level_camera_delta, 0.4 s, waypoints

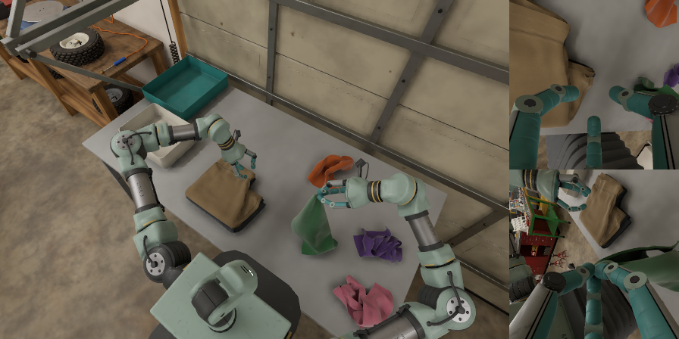R 211 788 440, -74 60 30, 48 78 -39, 1, tips 0 -7 148, 6 5 147, -9 5 149. L -38 934 630, 41 91 -12, 87 -35 34, 42, tips 0 29 146, 25 -15 147, -25 -15 147. Base. Camera 1959, 0 83 56, 100 0 0

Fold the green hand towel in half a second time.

R456535524498503496499t500512494i489492493m518490489 L500500500500500500501t500501500i500500500m500501500 B500500500
